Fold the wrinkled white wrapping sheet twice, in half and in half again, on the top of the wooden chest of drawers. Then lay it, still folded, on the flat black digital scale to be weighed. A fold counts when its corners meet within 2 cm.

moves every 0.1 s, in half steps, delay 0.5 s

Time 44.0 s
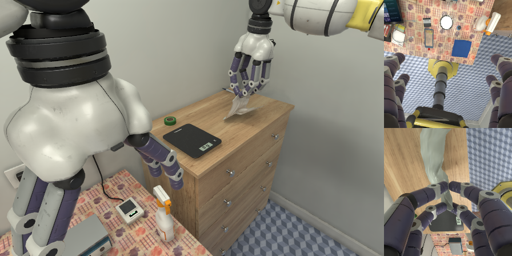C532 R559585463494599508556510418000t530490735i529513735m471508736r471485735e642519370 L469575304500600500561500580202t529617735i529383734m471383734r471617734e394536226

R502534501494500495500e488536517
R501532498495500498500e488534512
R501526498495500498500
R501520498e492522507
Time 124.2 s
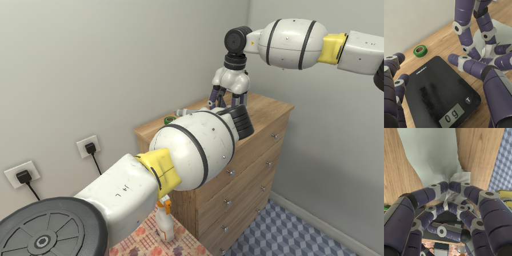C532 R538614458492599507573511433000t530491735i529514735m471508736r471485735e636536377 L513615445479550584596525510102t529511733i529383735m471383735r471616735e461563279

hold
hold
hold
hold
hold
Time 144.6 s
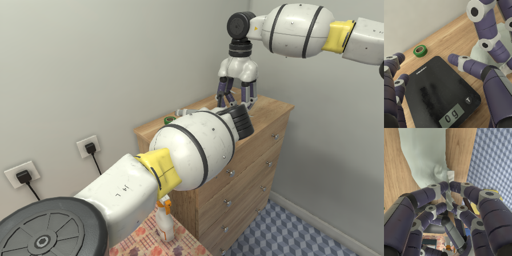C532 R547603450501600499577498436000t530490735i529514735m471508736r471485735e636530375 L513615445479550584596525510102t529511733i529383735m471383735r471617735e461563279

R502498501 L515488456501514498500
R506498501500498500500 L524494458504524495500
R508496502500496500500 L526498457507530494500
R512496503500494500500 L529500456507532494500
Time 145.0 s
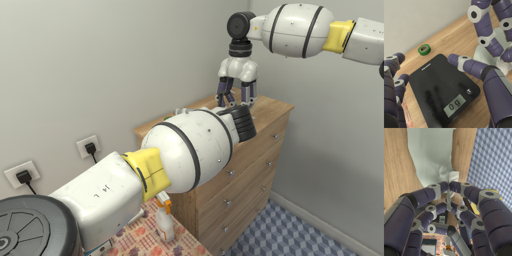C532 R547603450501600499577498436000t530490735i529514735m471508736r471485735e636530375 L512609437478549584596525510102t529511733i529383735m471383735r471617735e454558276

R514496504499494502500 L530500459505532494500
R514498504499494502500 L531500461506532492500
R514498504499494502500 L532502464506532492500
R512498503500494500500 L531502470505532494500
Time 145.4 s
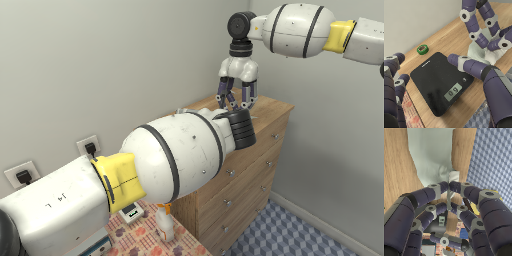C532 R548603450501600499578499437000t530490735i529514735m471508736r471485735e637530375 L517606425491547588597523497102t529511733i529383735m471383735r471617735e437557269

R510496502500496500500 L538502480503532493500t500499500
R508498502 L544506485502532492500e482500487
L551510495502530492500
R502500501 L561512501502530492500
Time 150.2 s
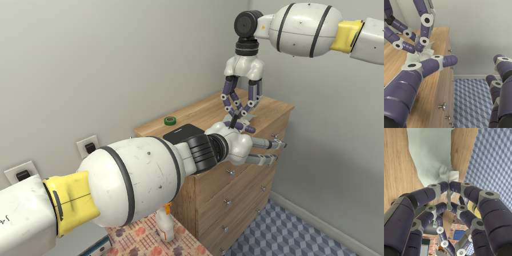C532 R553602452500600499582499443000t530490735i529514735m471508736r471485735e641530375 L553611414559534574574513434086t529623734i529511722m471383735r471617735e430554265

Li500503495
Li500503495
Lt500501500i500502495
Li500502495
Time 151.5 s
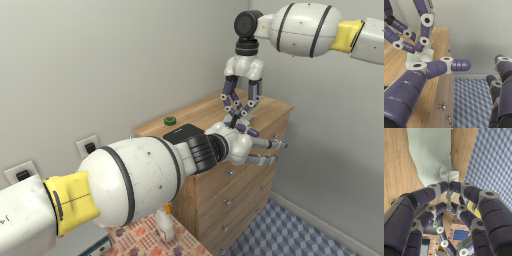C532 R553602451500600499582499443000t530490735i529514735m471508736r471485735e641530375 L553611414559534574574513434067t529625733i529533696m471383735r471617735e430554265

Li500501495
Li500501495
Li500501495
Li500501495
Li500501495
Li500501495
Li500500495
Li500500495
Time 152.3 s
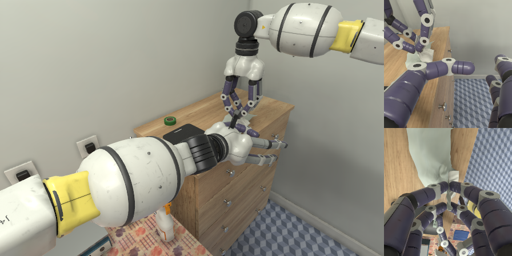C532 R553602452500600499582499443000t530490735i529514735m471508736r471485735e641530375 L553611414559534574574513434064t529625733i529536683m471383735r471617735e430554265

Li500500495
Li500500495
Li500500495
Li500500495
Li500500495
Li500500495
Li500500495
Li500499495
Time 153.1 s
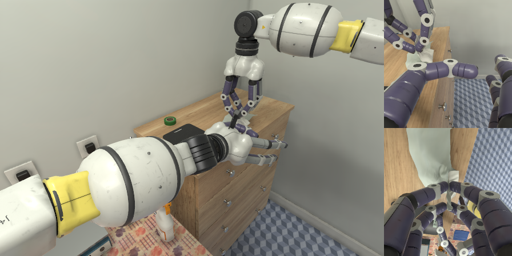C532 R553602451500600499582499443000t530490735i529514735m471508736r471485735e641530375 L553611414559534574574513434063t529625733i529536670m471383735r471617735e430554265

Li500499496
Li500499496
Li500499495
hold
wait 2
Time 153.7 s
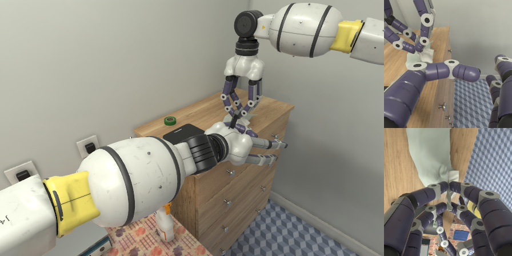C532 R553602451500600499582499443000t530490735i529514735m471508736r471485735e641530375 L553611414559534574574513434064t529625733i529536663m471383735r471617735e430554265

hold
hold
hold
hold
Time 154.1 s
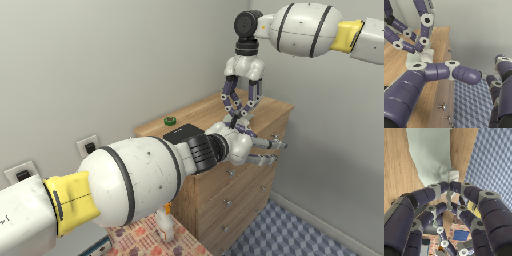C532 R553602452500600499582499443000t530490735i529514735m471508736r471485735e641530375 L553611414559534574574513434065t529625733i529535656m471383735r471617735e430554265

hold
hold
hold
hold
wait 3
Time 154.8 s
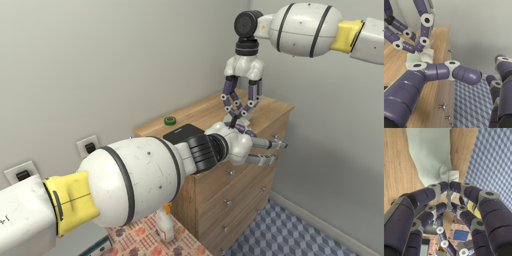C532 R553602452500600499582499443000t530490735i529514735m471508736r471485735e641530375 L553611414559534574574513434065t529625733i529535656m471383735r471617735e430554265

hold
hold
hold
hold
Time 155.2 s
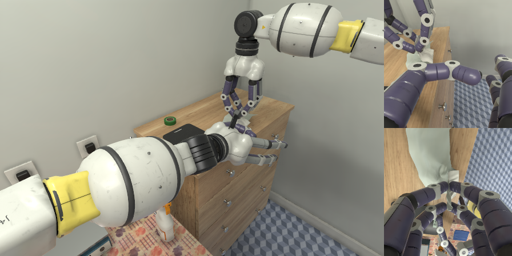C532 R553602452500600499582499443000t530490735i529514735m471508736r471485735e641530375 L553611414559534574574513434065t529625733i529535656m471383735r471617735e430554265

hold
hold
hold
hold
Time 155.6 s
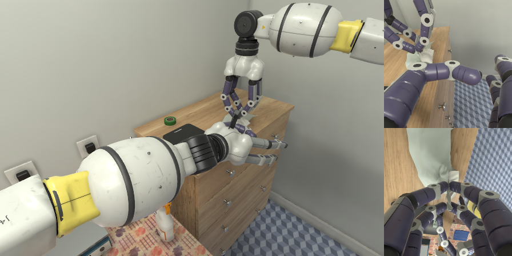C532 R553602451500600499582499443000t530490735i529514735m471508736r471485735e641530375 L553611414559534574574513434065t529625733i529535656m471383735r471617735e430554265

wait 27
Le500500500
Le496512500
Le493524501
Le491532500
Le489538499
Le487544499
Le486552498
Le487558499
Le491562500
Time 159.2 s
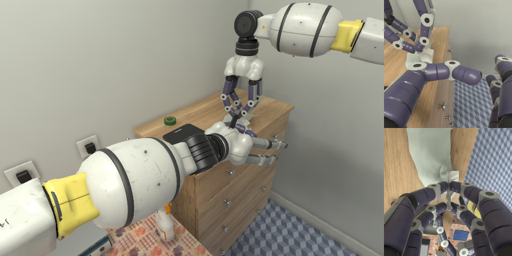C532 R553602451500600499582499443000t530490735i529514735m471508736r471485735e641531375 L553611414559534573574513434065t529625733i529535656m471383735r471617735e429558265

Le492564498
Le495568498
Re503504499 Le498570499
L501498503501500498500e501572498
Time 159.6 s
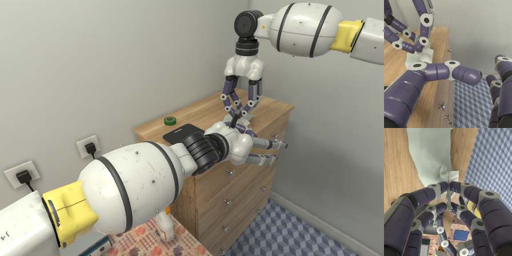C532 R553602451500600499582499443000t530490735i529514735m471508736r471485735e641530375 L553611414559535573574514434065t529625733i529535656m471383735r471617735e427565265

Re499506497 L505506504e506556501
L510510507
L518508513
L524522515
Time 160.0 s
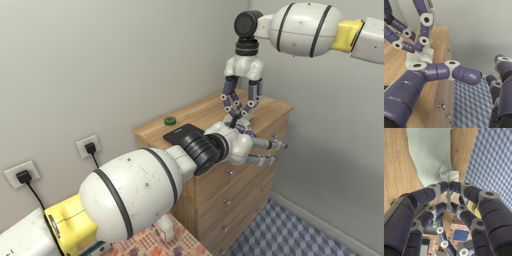C532 R553602452500600500582499443000t530490735i529514735m471508736r471485735e642530376 L553611414559535573574513434065t529625733i529535656m471383735r471617735e425577265

L526526525
L526522525
L524516524
L526514525
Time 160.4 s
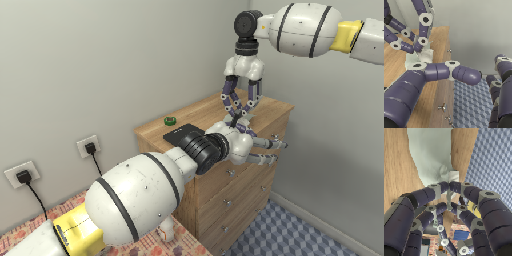C532 R553602452500600499582499443000t530490735i529514735m471508736r471485735e642530376 L554612416559534573574513434065t529625733i529535656m471383735r471617735e427587265

L525514527
L525512527
L524508529
L528508530
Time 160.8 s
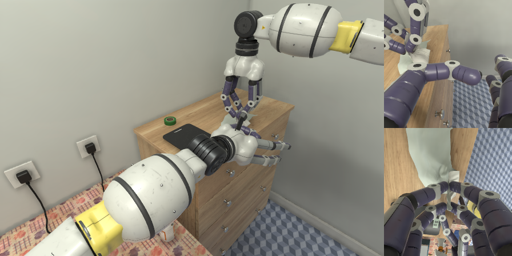C532 R553602452500600499582499443000t530490735i529514735m471508736r471485735e641531376 L560617420559534573574513434065t529625733i529535656m471383735r471617735e433589268

L528506535
L525506536
L522508530
L516512523
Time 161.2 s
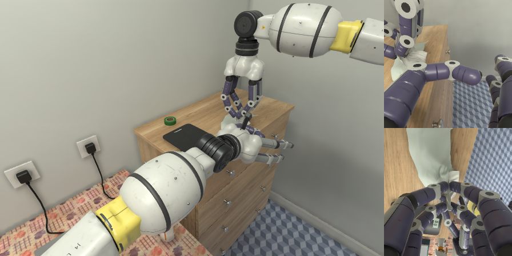C532 R553602451500600499582499443000t530490735i529514735m471508736r471485735e641531376 L566620426559534573574513434065t529625733i529535656m471383735r471617735e441590272

L510516518
L507520510
L502516505
hold
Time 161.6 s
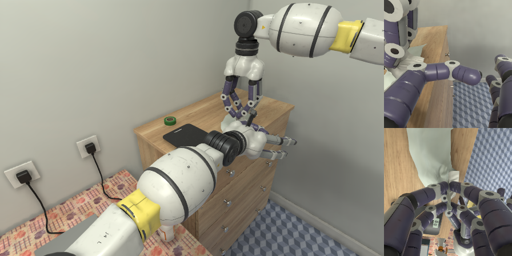C532 R553602452500600499582499443000t530490735i529514735m471508736r471485735e641531376 L572621434560534573574513433065t529625733i529535656m471383735r471617735e452590276

hold
hold
hold
hold
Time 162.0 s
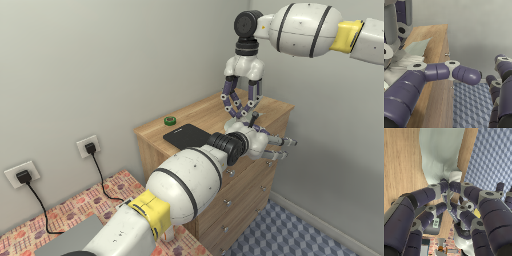C532 R553602452500600499582499443000t530490735i529514735m471508736r471485735e641531376 L574625437559534573574513434065t529625733i529535656m471383735r471617735e457593278

hold
R503494508
R505490518501502503500
R492494523
R477502522503502503500
R463512523
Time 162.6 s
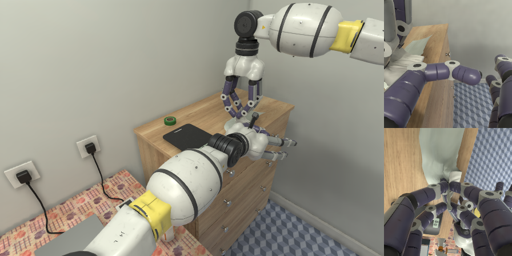C532 R553602452500600499582499443000t530490735i529514735m471508736r471485735e642531376 L574625437559534573574513434065t529625733i529535656m471383735r471617735e458593278

R466516522505500504500e471524506
R471518520506500505500 L500500500
R476522520507500508500
R476522518507500508500
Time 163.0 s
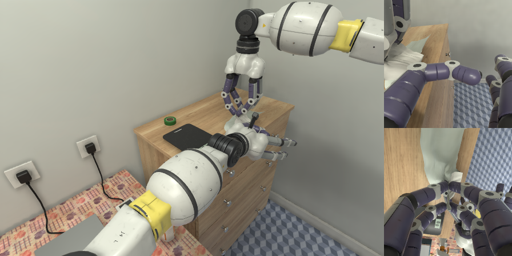C532 R553601455499600500582501442000t530490735i529514735m471508736r471485735e640531376 L574625437559534573574513434065t529625733i529535656m471383735r471617735e458593278

R481526513507500510500
R483532512507500510500
R489530510507500510500
R491518505e519498502
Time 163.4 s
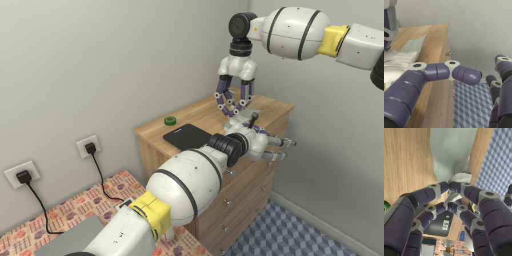C532 R545605459497600502581504442000t530490735i529514735m471508736r471485735e633535377 L574626437559534573574513434065t529625733i529535656m471383735r471617735e458594278

hold
hold
hold
hold
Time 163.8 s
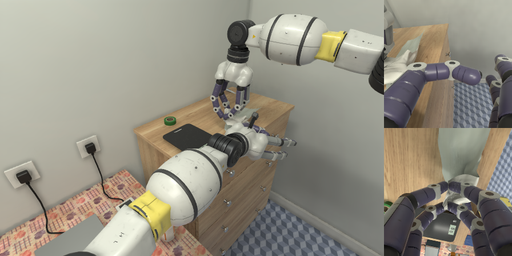C532 R541611463491599506581510442000t530490735i529514735m471508736r471485735e634537378 L574625437559534573574513434065t529625733i529535656m471383735r471617735e458593278

hold
hold
R500500500
hold
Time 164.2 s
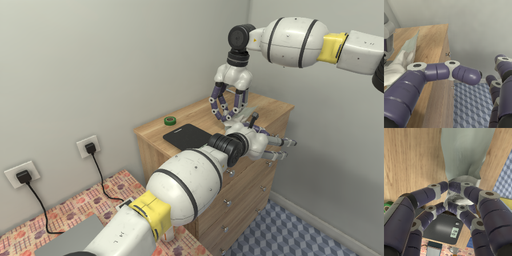C532 R539613464489599508581514443000t530490735i529514735m471508736r471485735e636537378 L574625437559534573574513434065t529625733i529535656m471383735r471617735e458593278

hold
hold
hold
hold
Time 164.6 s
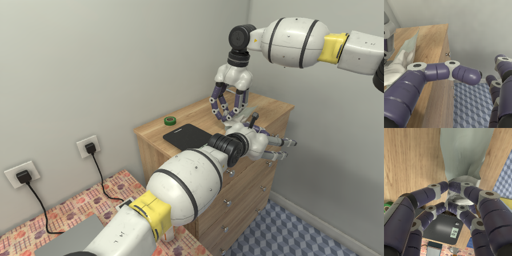C532 R540613464489599508581514443000t530490735i529514735m471508736r471485735e636537378 L574625437559534573574513434065t529625733i529535656m471383735r471617735e458593278

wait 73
R502502501500502500500 L498500499500502500500
R504506502 L497500497500504500500
R507510503502504501500 L495500496500506500500
R509512504501506503500 L495500496500506500500
R511512505501506503500 L495500498500506500500
R514512504 L495502498500506500500
R512512503502504501500 L495500498501506498500
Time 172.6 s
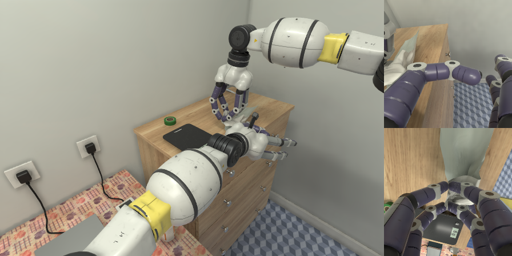C532 R540613464489599508580514442000t530490735i529514735m471508736r471485735e636537378 L574625437559534573574513434065t529625733i529535656m471383735r471617735e458593278

R511512505502506501500 L497500497501504498500
R511512505499506502500 L497500497500504500500
R509510504499504502500 L496502498500506500500
R507510503500504500500 L495500498500506500500
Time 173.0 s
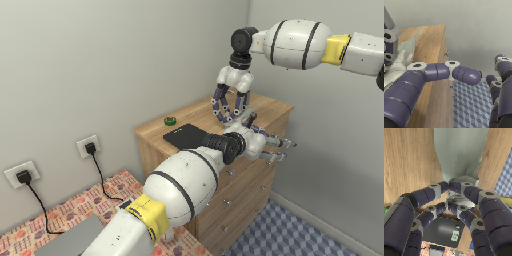C532 R542616465488599509578515439000t530490735i529514735m471508736r471485735e639538378 L573625436562534570571514431065t529625733i529535656m471383735r471617735e457596277

R505506504 L495500498
R503502503500502500500 L496500498501502498500
R502502501
L500500500
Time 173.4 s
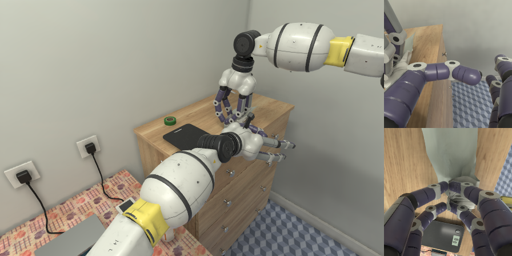C532 R544618466488599510575516436000t530490735i529514735m471508736r471485735e642538378 L572625435565534568568514428065t529625733i529535656m471383735r471617735e457599277

hold
hold
hold
hold
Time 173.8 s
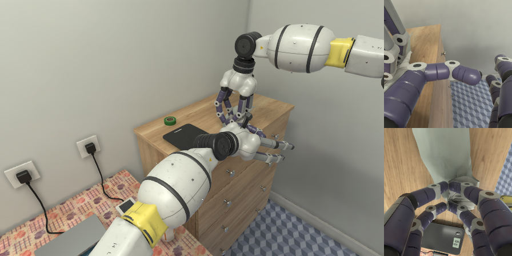C532 R546619467488599510574516435000t530490735i529514735m471508736r471485735e643539378 L571625434567534566566514426065t529625733i529535656m471383735r471617735e457602276

L500500500
hold
hold
hold
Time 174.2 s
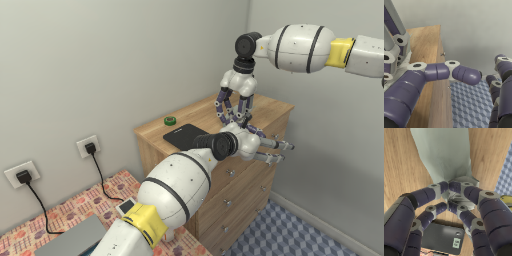C532 R546620467488599510574516434000t530490735i529514735m471508736r471485735e643539378 L572625434568534566566513426065t529625733i529535656m471383735r471617735e457603276

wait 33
L500498500
L498494499
L493492492
L485494484
L481492480
L479490479
R499504502500498500500 L479492479497502501500
R496510505500496500500 L479492479
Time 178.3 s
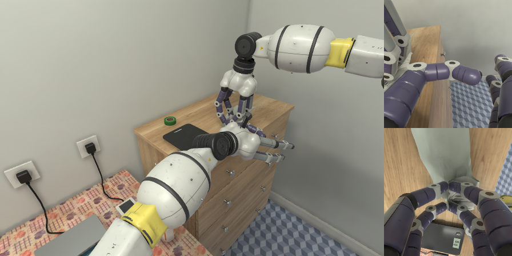C532 R546620467488599510574516435000t530490735i529514735m471508736r471485735e643539378 L571624434567534566566513426065t529625733i529535656m471383735r471617735e457602276

R495514506500496500500e487500499 L481492480
R496516505501496498500 L482494481500502500500e472494489
R496514505501496498500 L485494484
R497514503500496500500e494498499 L488492488
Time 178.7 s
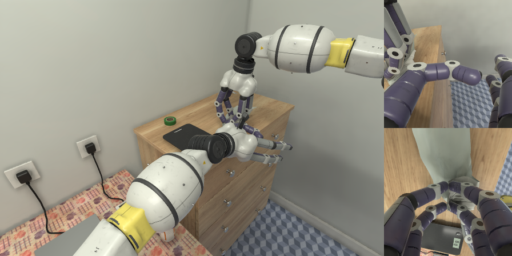C532 R546620467488599510574516435000t530490735i529514735m471508736r471485735e643539378 L567623430567534566566514426065t529625733i529535656m471383735r471617735e449600274

R497516501 L491498491
R497510503 L494498495
R497508501
R500506500
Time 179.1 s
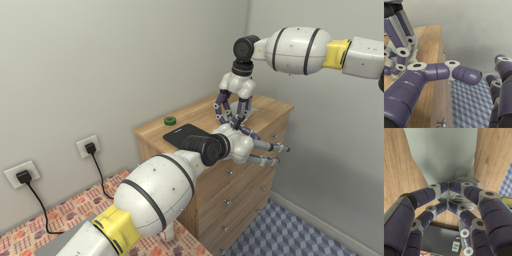C532 R545623468488599510577515438000t530490735i529514735m471508736r471485735e640539379 L562621425567534566566514426065t529625733i529535656m471383735r471617735e441598271

hold
hold
hold
hold
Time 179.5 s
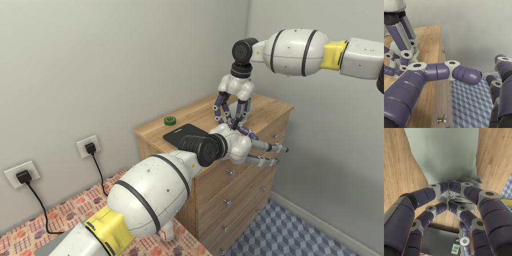C532 R544625468488599509577515438000t530490735i529514735m471508736r471485735e639539378 L561620424567534566566513426065t529625733i529535656m471383735r471617735e439598270

R500496500
R500490500t500511495i500482492m500482491r500518493
R499480502t500500498i500494496m500497496r500506497
R499474502t500491499i500504498m500509498r500496499
R499470502t500490500i500507499m500511499r500494500
R500472500t500490501i500509501m500512500r500492501
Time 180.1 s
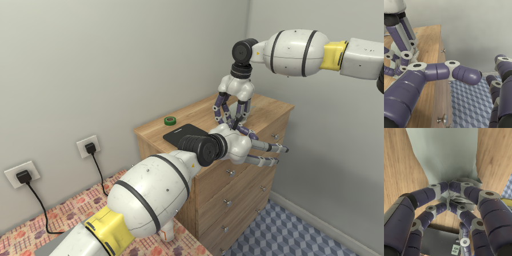C532 R544626468488599510577515438000t530490735i529514735m471508736r471485735e639539378 L561620424567534565565513426065t529625733i529535656m471383735r471617735e439598270

R500482500t500496501i500505501m500506501r500496501
hold
Rt500501500m500499500
hold
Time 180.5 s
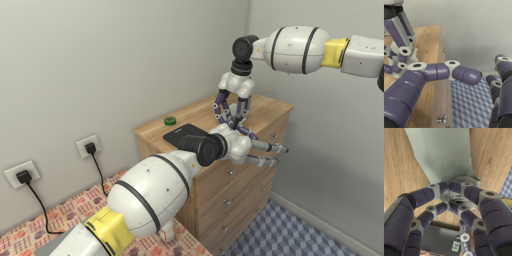C532 R544622468488599510577515438000t530488734i529513734m471511734r471486734e639538378 L561620424567534565565513426065t529625733i529535656m471383735r471617735e439598270

hold
R502488501t500494500i500506500m500506500r500494500
R504478502501498503500t500482500i500517500m500518500r500483500
R504464500503498503500i500517500r500483500
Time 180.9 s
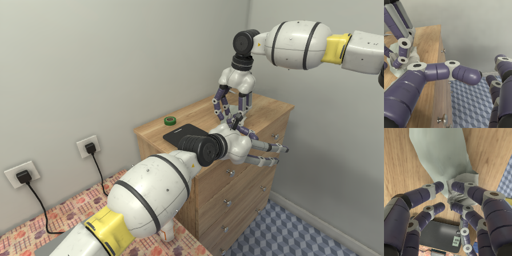C532 R544618468488599510577515438016t530479735i529521734m471521735r471479735e638536377 L561620424567534565565513426065t529625733i529535656m471383735r471617735e439598270

R506456501503498503500
R508452502503498503500m500505500
R507454503503500503500i500502500r500498500
R505464502501500503500
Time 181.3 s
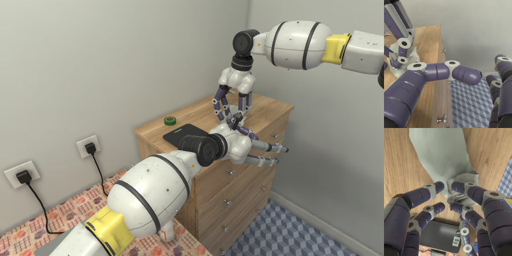C532 R544617468488599510577515438017t530478735i529521734m471521735r471479735e638536377 L561620424567534565566513426065t529625733i529535656m471383735r471617735e439598270

R504472502
R502486501
R500498500500500500500
hold
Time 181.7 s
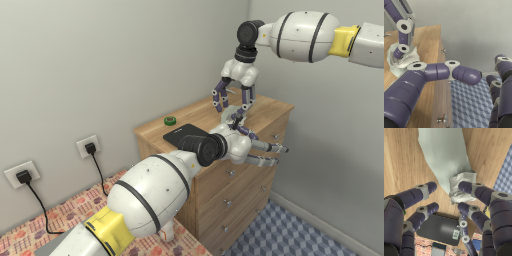C532 R545608469485598512578519440051t530462735i529538734m471538735r471462735e641531376 L561620424567534565565513426065t529625733i529535656m471383735r471617735e439598270

hold
R491498505501498503500t500494500i500505500m500505500r500495500 L502496492
R482494511504498506500t500483500i500517500m500517500r500483500 L506490483
R470494517506496507500t500472500i500528500m500528500r500472500e494510504 L507484475
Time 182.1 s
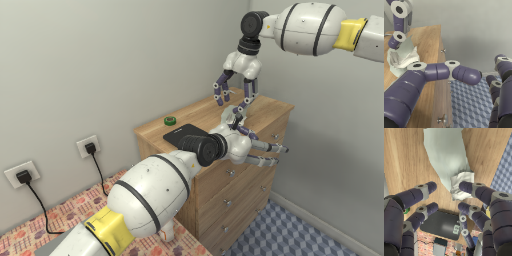C532 R546601469484598512577520440052t530462735i529539734m471539735r471461735e642529375 L561620424567534565565513426065t529625733i529535656m471383735r471617735e439598270

R463492523508494510500t500466500i500536500m500536500r500464500 L510480469
R457490527510494511500t500464500i500538500m500538500r500462500 L511478466
R457490527510496511500t500467499i500538499m500539499r500461499 L511480466
R455490526509496513500t500463499i500531500m500538499r500462499 L509480471
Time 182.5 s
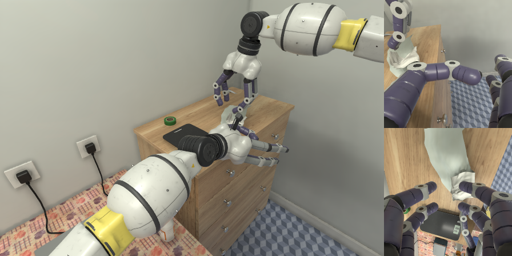C532 R545601470483598513578521441054t530460735i529540734m471540735r471461735e642529375 L561620423568534565565513426065t529625733i529535656m471383735r471617735e439597270

R458492525508494512500i500527499m500523500r500477500 L506490481
R469494523508496510500t500485500m500514500r500486500 L507496490
R477494516507498508500t500499501m500505500r500495500
R488496508t500498500i500502500
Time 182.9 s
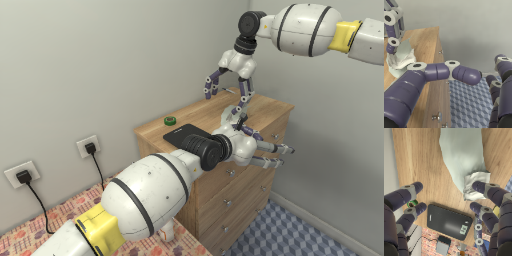C532 R537600475476596517578529445130t530422735i529577735m471577735r471423735e639531376 L563616417567534566566513426065t529625733i529535656m471383735r471617735e434591268

R495500502503500503500e510508502
R500508500
R502514501 L500500500
R500520500
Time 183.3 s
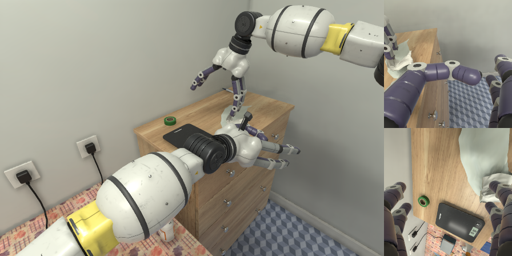C532 R529598480468593520578538450202t530385735i529615734m471614735r471386735e634533376 L564613412567534566566513426065t529625733i529535656m471383735r471617735e431588267

R498528499
R499534502
R502534501
R500530500
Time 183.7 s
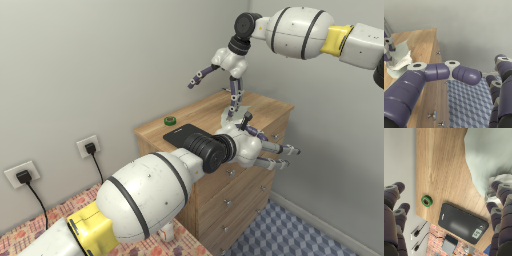C532 R527598481466592522577540451202t530383735i529617734m471617735r471383735e635535377 L565613412567534565566513426065t529625733i529535656m471383735r471617735e431588267

R498530499
R497530501
R497530503e496500500
R497524503
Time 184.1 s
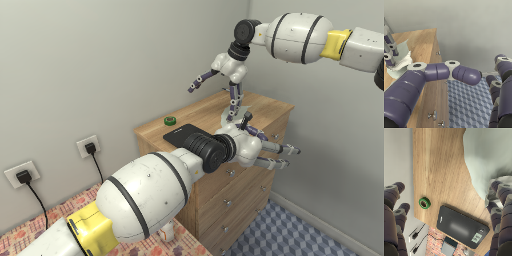C532 R527604481466591522577540451202t530383735i529617734m471617735r471383735e636536377 L565613412567534565566513426065t529625733i529535656m471383735r471617735e431588267

R497514503
R499508502
hold
Rm500499500
